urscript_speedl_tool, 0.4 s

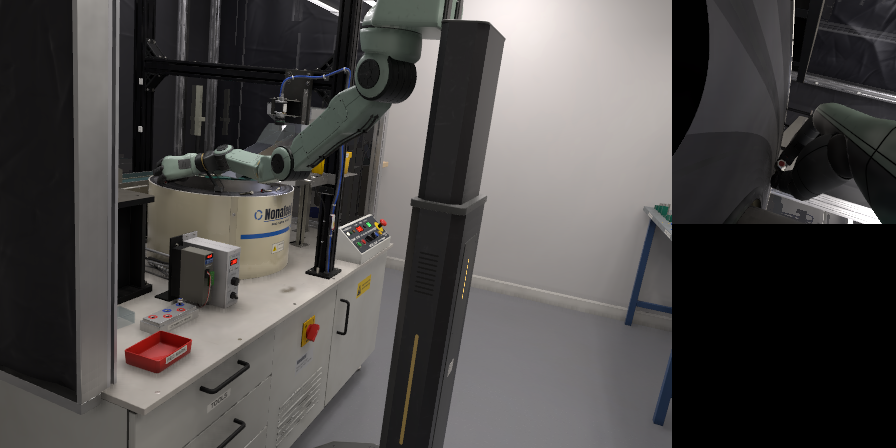R -576 324 1813, -61 44 66, -76 -6 -65, 0, tips 19 44 150, 22 67 152, 8 53 89, -13 48 80. Base. Camera 638, 2 23 97, 99 -10 0

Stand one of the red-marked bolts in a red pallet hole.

speedl(in_tool([-0.023, 0.001, -0.011, 0.00, 0.00, 0.00]), a=5)
rq_move(255)
set_thumb([0.000, 0.015, -0.004])
set_index([0.003, -0.015, -0.007])
set_middle([0.000, 0.000, -0.014])
set_ring([0.000, 0.000, -0.015])
set_base([0.000, 0.000, 0.000])
